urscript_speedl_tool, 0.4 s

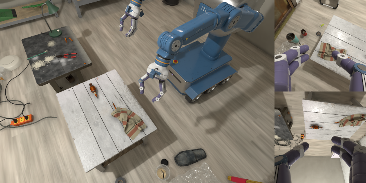R -65 538 790, -40 85 -35, 66 0 -75, 49, tips 0 -34 145, 12 32 146, -12 32 146. L 57 569 372, -29 85 -45, -83 1 56, 49, tips 0 34 145, 12 -33 147, -12 -33 147. Camera 1266, 1 83 56, 100 -1 0

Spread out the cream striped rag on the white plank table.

speedl(in_tool([0.049, 0.000, 0.079, 0.00, 0.00, 0.00]), a=5) # right
rq_move(155) # right
set_thumb([0.000, 0.000, 0.000]) # right
set_index([0.000, 0.000, 0.000]) # right
set_middle([0.000, 0.000, 0.000]) # right
speedl(in_tool([-0.049, 0.002, 0.079, 0.00, 0.00, 0.00]), a=5) # left
rq_move(155) # left
set_thumb([0.000, 0.000, 0.000]) # left
set_index([0.000, 0.000, 0.000]) # left
set_middle([0.000, 0.000, 0.000]) # left
